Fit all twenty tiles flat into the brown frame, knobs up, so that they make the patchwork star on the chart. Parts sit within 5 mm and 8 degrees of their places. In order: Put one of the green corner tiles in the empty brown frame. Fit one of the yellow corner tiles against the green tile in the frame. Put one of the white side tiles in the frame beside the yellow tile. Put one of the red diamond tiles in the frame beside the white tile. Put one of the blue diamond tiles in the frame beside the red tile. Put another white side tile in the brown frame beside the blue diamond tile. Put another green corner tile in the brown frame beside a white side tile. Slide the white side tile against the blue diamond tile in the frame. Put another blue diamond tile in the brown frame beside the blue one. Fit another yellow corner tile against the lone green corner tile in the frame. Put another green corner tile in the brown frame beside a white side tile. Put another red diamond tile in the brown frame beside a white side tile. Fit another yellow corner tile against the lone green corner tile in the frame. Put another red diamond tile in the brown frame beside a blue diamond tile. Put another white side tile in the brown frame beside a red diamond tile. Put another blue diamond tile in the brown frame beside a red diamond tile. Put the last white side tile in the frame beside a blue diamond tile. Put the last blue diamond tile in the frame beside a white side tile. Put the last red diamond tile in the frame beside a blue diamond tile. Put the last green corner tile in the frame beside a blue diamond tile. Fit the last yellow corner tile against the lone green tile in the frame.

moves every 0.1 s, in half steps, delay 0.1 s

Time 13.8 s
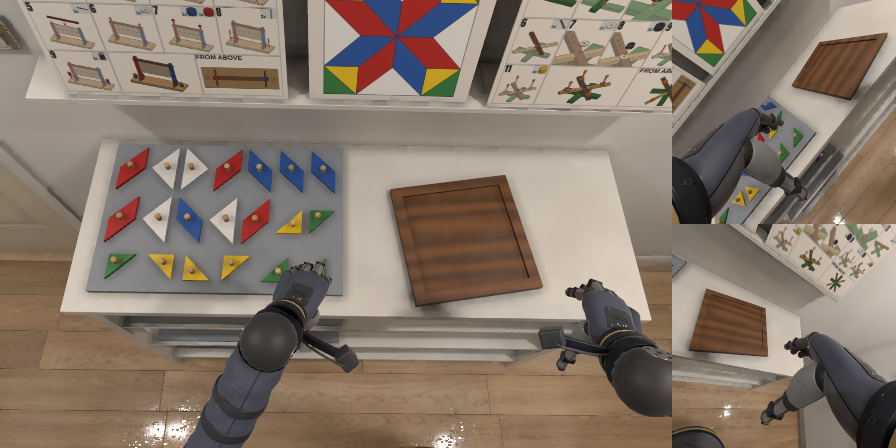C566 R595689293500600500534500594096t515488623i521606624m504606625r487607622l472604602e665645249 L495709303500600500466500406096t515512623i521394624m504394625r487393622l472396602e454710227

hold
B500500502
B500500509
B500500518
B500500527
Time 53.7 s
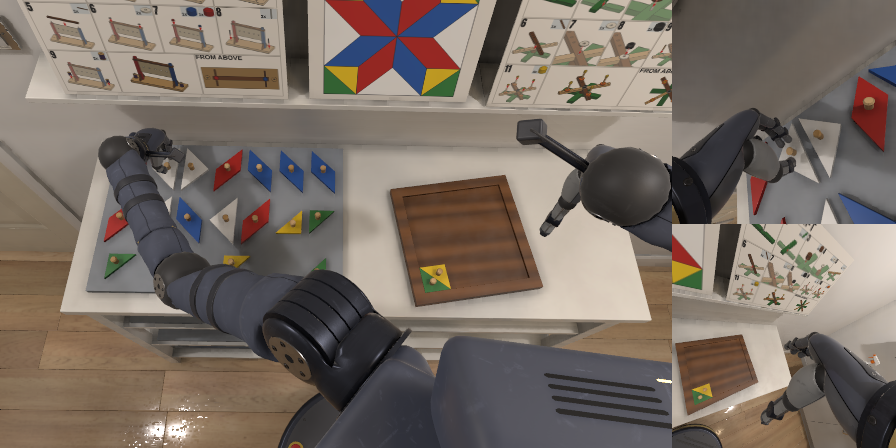C566 R583651328500600500564500577096t515488623i521606624m504606625r487607622l472604602e635607264 L404753402500600500500500400022t515472624i523435626m507435625r490460566l479461559e443697311

L500512500t500496501i500506500m500505500
Lt500497500i500506500m500505500
Lt500496500i500506500m500505500
Lt500496500i500506500m500501500
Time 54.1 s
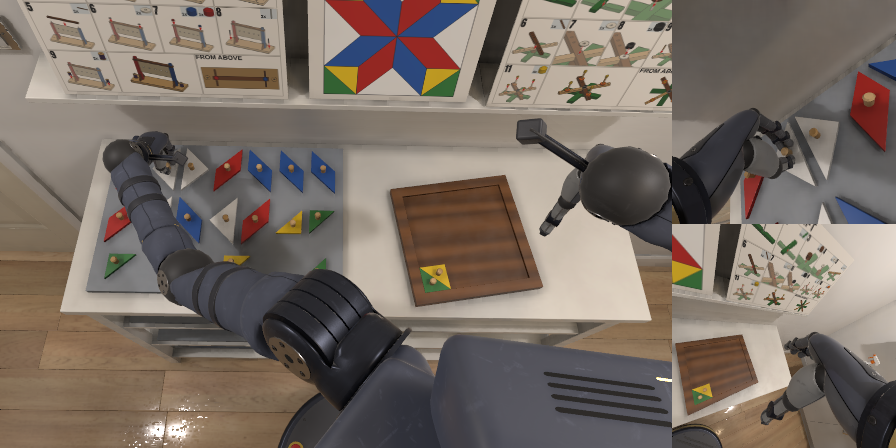C566 R583651328500600500564500577096t515488623i521606624m504606625r487607622l472604602e635607264 L404757402500600500500500400009t515467625i524443626m506442626r490460566l479461559e444697312

Lt500496499i500502499m500502499
L500492500r500500498l500500499
L500482500i500499499l500500498
L500472500r500500497
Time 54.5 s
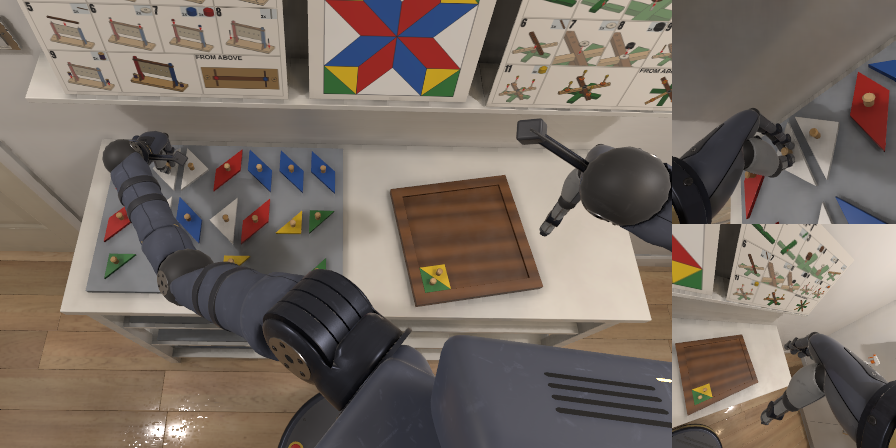C566 R583651328500600500564500577096t515488623i521606624m504606625r487607622l472604602e635607264 L404757402500600500500500400006t515465625i524447625m506442626r490460566l479461559e443697312

L504466499
L516468494500504500500
L533474487500508500500
L555484478499512498500
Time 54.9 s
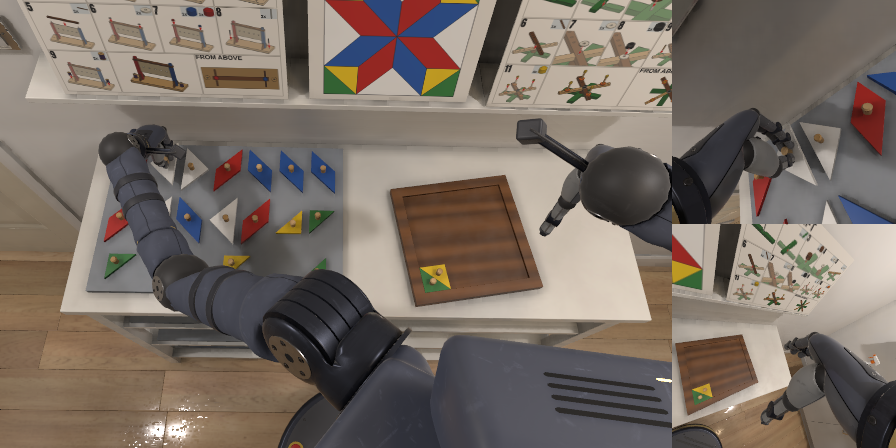C566 R583651328500600500564500577096t515488623i521606624m504606625r487607622l472604602e635607264 L406750402500600500499500400006t515465624i524446625m506442626r490460563l479461557e442697309

L573492471499516498500
L587500466500520500500
L597502465500522500500
L603500465499522498500
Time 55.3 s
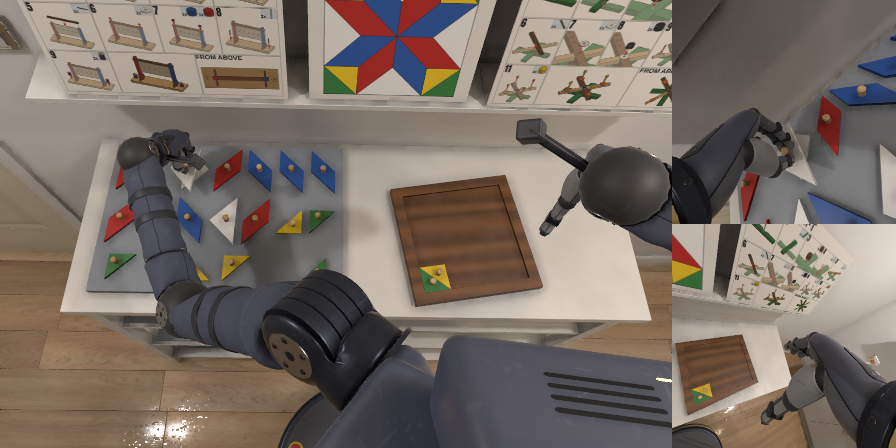C566 R583651328500600500564500577096t515488623i521606624m504606625r487607622l472604602e635607264 L421748396499600500487500401006t515465624i524446625m506442626r490460563l479461557e444703299

L604498467499524498500
L600498468500524497500e522524465
L597500465500522497500
L600498465499522498500
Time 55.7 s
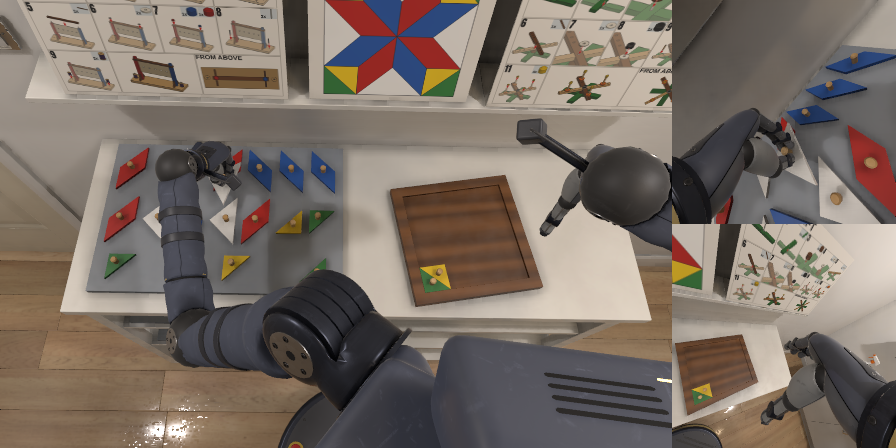C566 R583651328500600500564500577096t515488623i521606624m504606625r487607622l472604602e635607264 L444748388499600500470500405006t515465624i524446625m506442626r490460563l479461557e448709289

L600496465499522498500
L600498465500522500500
L601502467500522500500
L600500468499522498500
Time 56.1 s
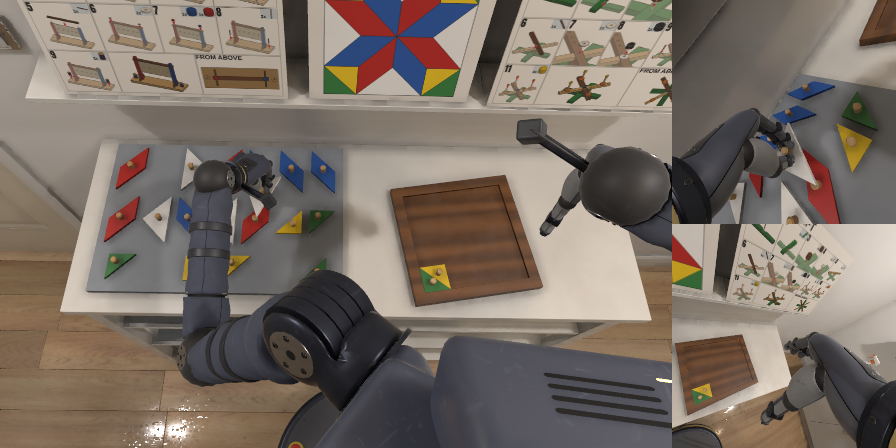C566 R583651328500600500564500577096t515488623i521606624m504606625r487607622l472604602e635607264 L466747381499600500454500411006t515465624i524446625m506442626r490460563l479461557e452712282

L598498467499522498500e520512490
L598498467500522497500e523514490
L596498466500524497500e522512494
L596500464499524498500
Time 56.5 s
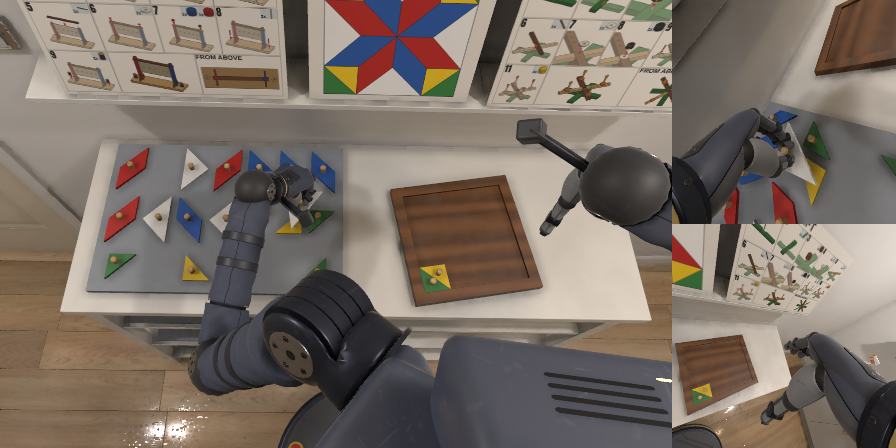C566 R583651328500600500564500577096t515488623i521606624m504606625r487607622l472604602e635607264 L488747373500600500440500420006t515465624i524446625m506442626r490460563l479461557e457715279

L597500465500522500500
L598500467500522500500
L598500467500522500500
L596502466499522498500
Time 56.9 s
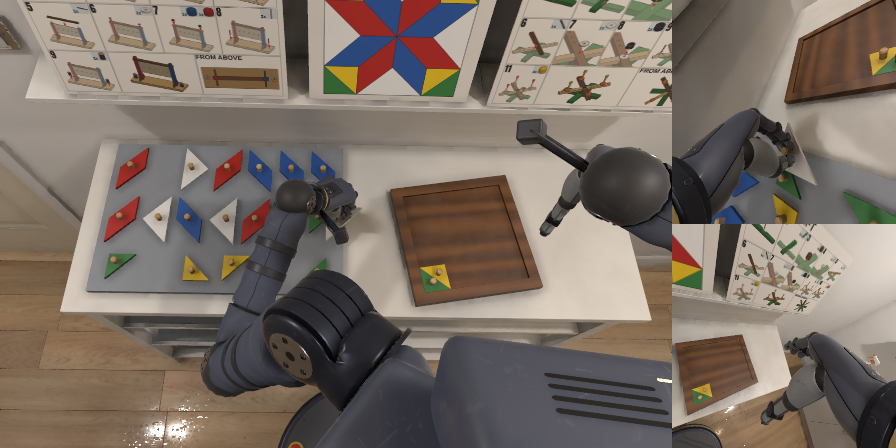C566 R583651328500600500564500577096t515488623i521606624m504606625r487607622l472604602e635607264 L510747365499600500427500432006t515465624i524446625m506442626r490460563l479461557e461717280

L592504465499522498500e534516508
L590502466502522499500
L593500466500522500500
L594498468499522498500
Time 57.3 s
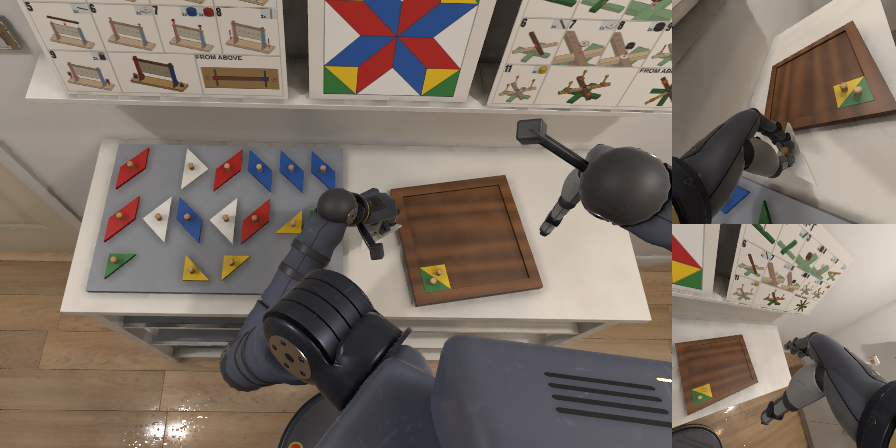C566 R583651328500600500564500577096t515488623i521606624m504606625r487607622l472604602e635607264 L531748358500600500416500445006t515465624i524446625m506442626r490460563l479461557e468720282

L594498471499522498500
L594502471500522500500e554514522
L597502471500522500500
L598500467500522497500e545506535
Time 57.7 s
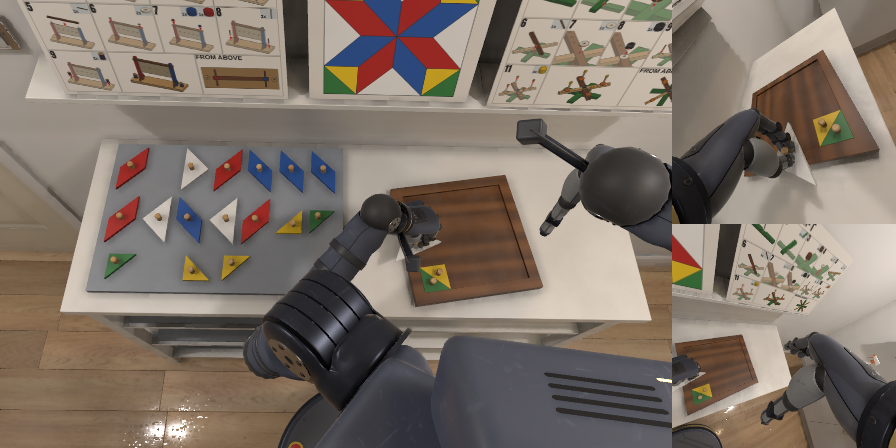C566 R583651328500600500564500577096t515488623i521606624m504606625r487607622l472604602e635607264 L552748351499600500408499460006t515465624i524446625m506442626r490460563l479461557e478723288

L596498464500522497500e536500543
L589496467500520500500e545500535
L580496475500516500500e543498537
L564502479499514498500e526496538
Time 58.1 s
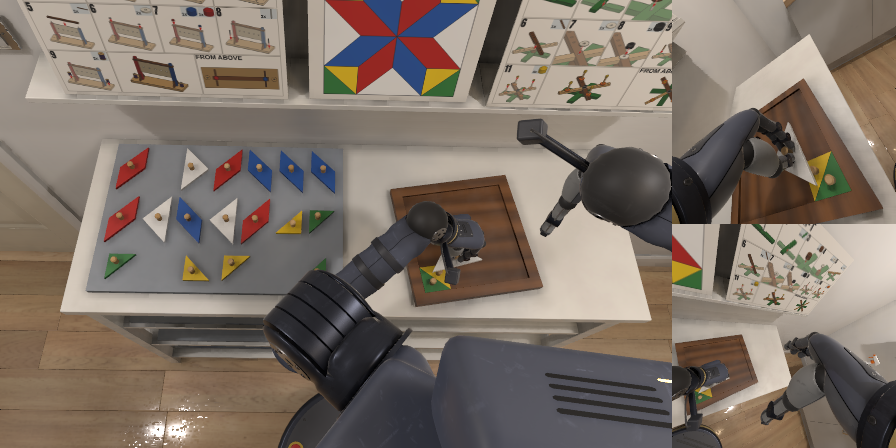C566 R583651328500600500564500577096t515488623i521606624m504606625r487607622l472604602e635607264 L573748343499600500403499476006t515465624i524446625m506442626r490460563l479461557e489724296

L548506482499512498500e520496525
L530510489
L516512494502502499500
L506518495502502499500
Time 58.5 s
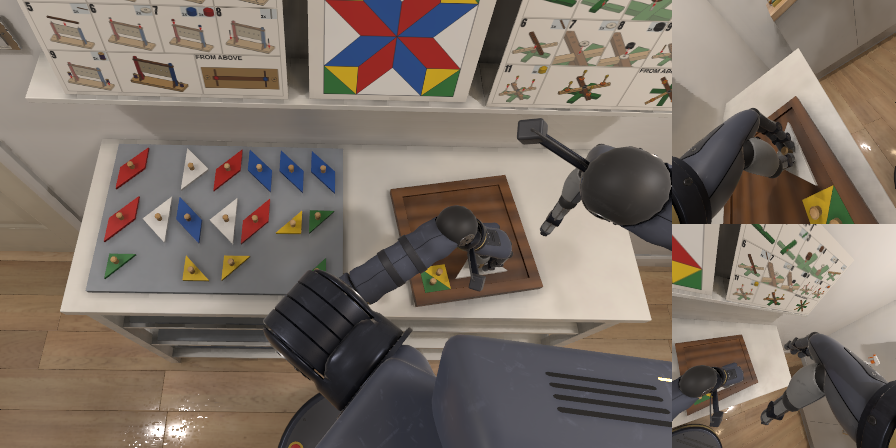C566 R584651328500600500564500577096t515488623i521606624m504606625r487607622l472604602e635607264 L584749340500600500401500484006t515465624i524446625m506442626r490460563l479461557e494723302

L503520497
L500518500
L500512500
L500506500
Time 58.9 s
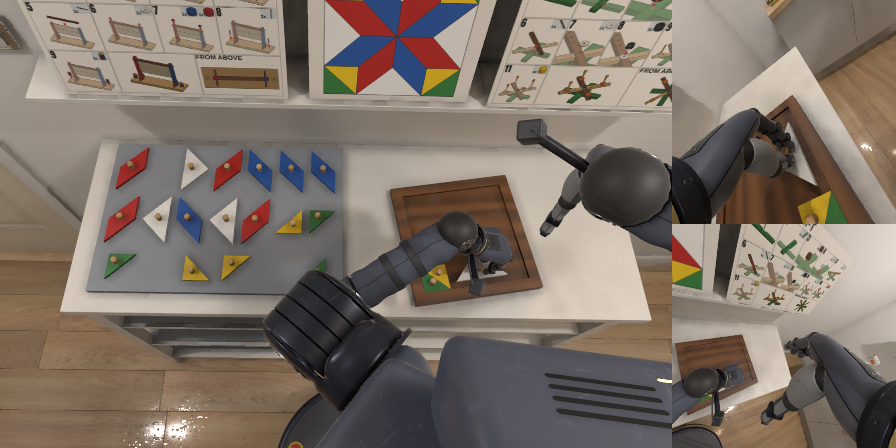C566 R583651328500600500564500577096t515488623i521606624m504606625r487607622l472604602e635607264 L585753339500600500401500485006t515465624i524446625m506442626r490460563l479461557e494724301

L500502500
L500502500
hold
hold
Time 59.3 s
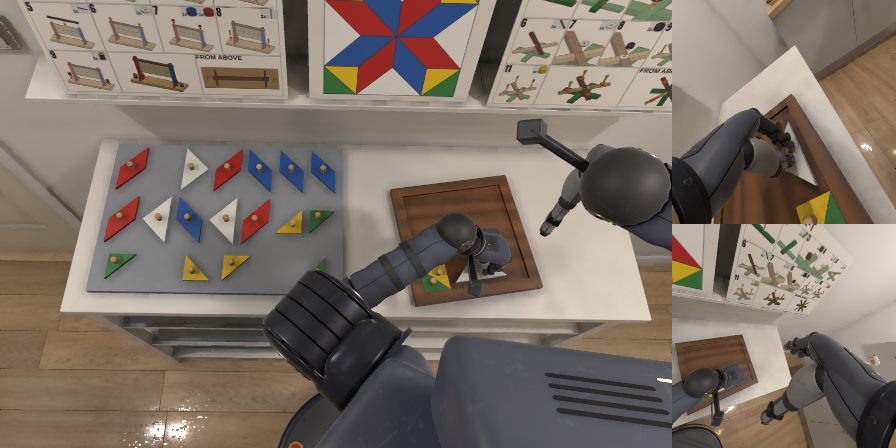C566 R583651328500600500564500577096t515488623i521606624m504606625r487607622l472604602e635607264 L585754339500600500401500485006t515465624i524446625m506442626r490460563l479461557e494724300

hold
L497504497
L496510495
L497514497
L496514498
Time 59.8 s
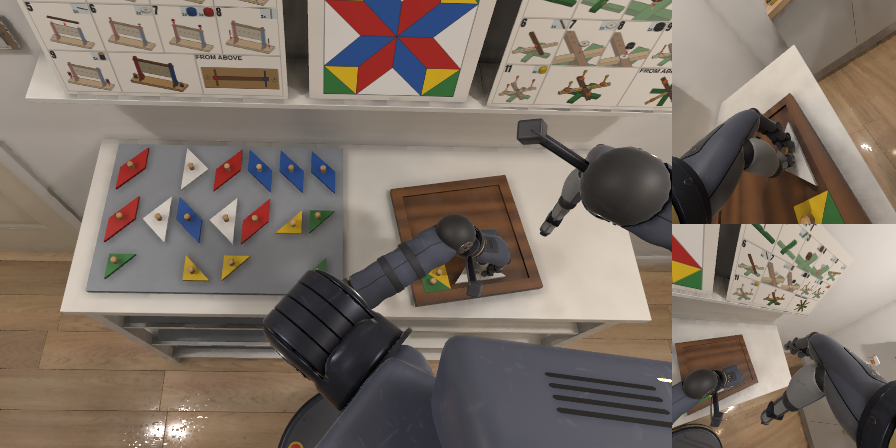C566 R584651328500600500564500577096t515488623i521606624m504606625r487607622l472604602e635607264 L585755339500600500401500485006t515465624i524446625m506442626r490460563l479461557e493724300

L495508494
L495504488
L494502487
L492500488t500498500l500500499
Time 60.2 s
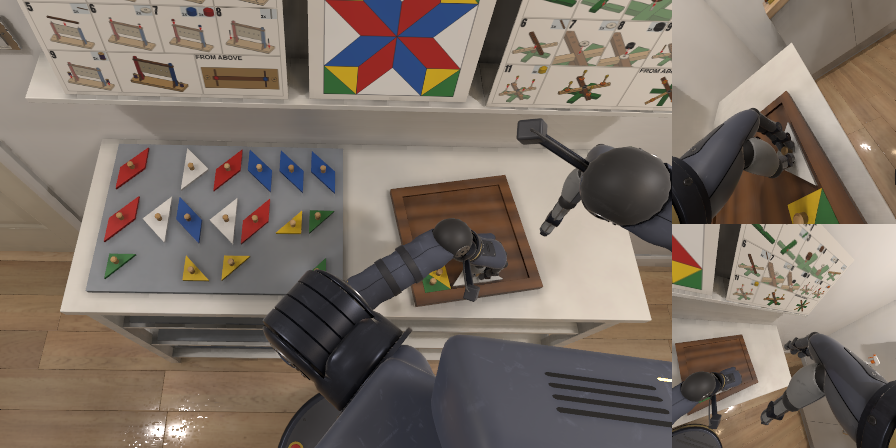C566 R583651328500600500564500577096t515488623i521606624m504606625r487607622l472604602e635607264 L584758337500600500401500485006t515465624i524446625m506442626r490460563l479461557e492724298

L495502494t500499500m500501500l500500499
Lt500501500i500499500m500499500l500500501
L500502500t500502500i500497500m500498500l500500501
Lt500504500i500496500m500496500
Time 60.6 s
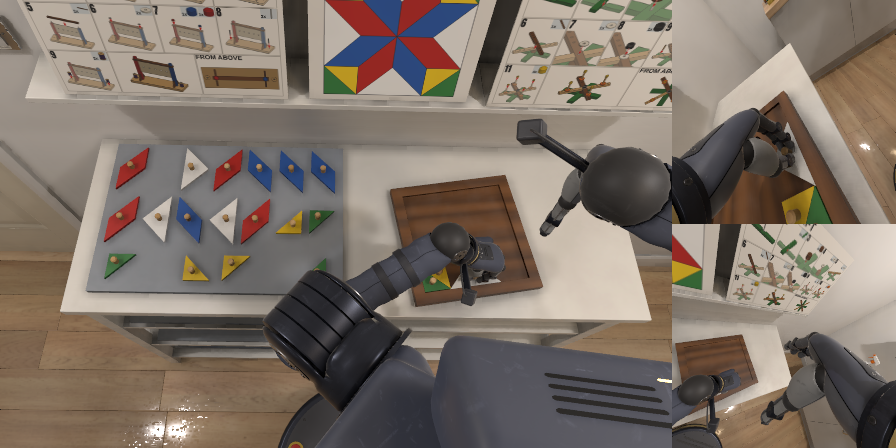C566 R583651328500600500564500577096t515488623i521606624m504606625r487607622l472604602e635607264 L583758336500600501401500485007t515466625i524446625m506442626r490460563l478461557e491724297

Lt500505500i500495500m500495500
Li500492500m500494499r500500502l501500501
Li500493500
Lr500500502l500500502
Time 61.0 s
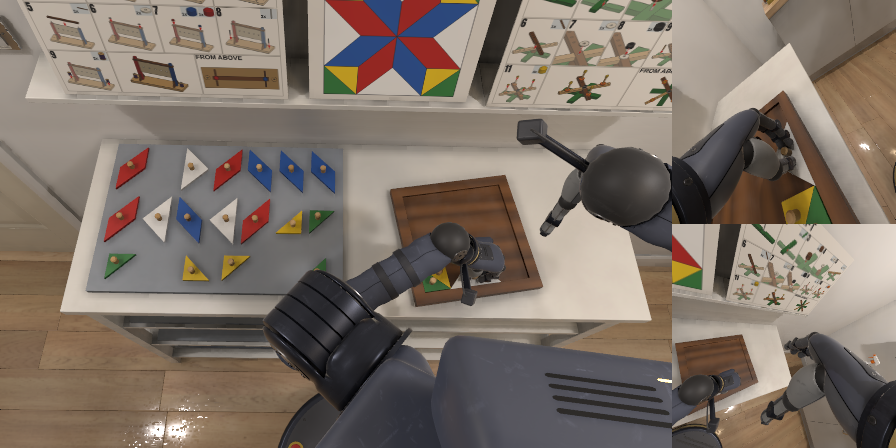C566 R583651328500600500564500577096t515488623i521606624m504606625r487607622l472604602e635607264 L583758336500600500401500485018t515471625i524440625m506436626r490460563l478461558e491724297

Lr500500502l500500501
L502494499m500501500
L502486499m500501500
L497478500500498500500
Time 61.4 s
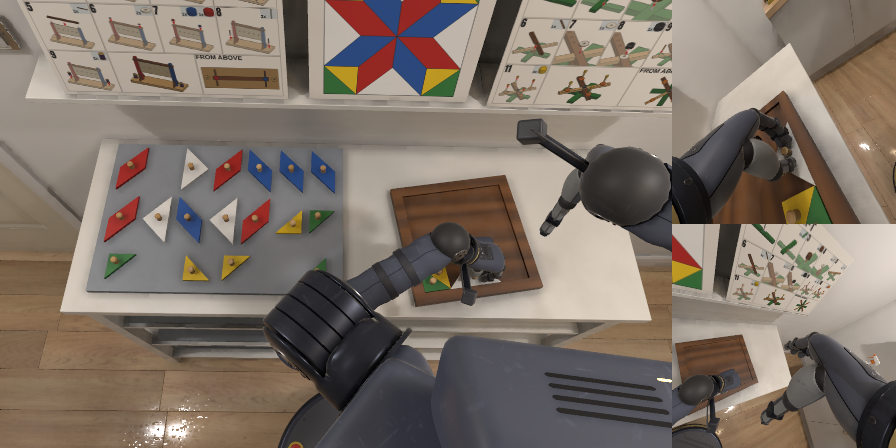C566 R583651328500600500564500577096t515488623i521606624m504606625r487607622l472604602e635607264 L583758336500600500401500485022t515471625i524435625m506434625r490460566l478461559e491724297

L489474502500496500500
L474472507498494501500
L457474514498490501500
L438476523500484500500
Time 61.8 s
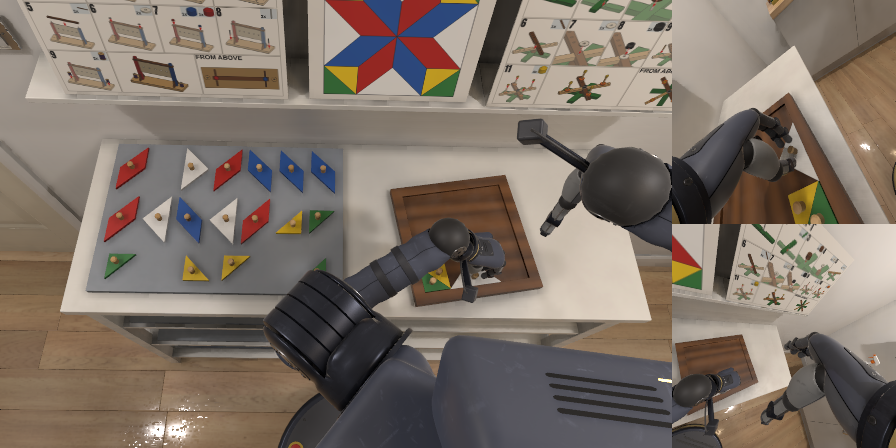C566 R584651328500600500564500577096t515488623i521606624m504606625r487607622l472604602e635607264 L580752337500600500402500482022t515471625i524435625m506435625r490460566l479461559e489724298

L419478529500478500500e446494481
L406486529500476500500e438492472
L400496529500474500500e431486467
L396500530500472500500e431482464
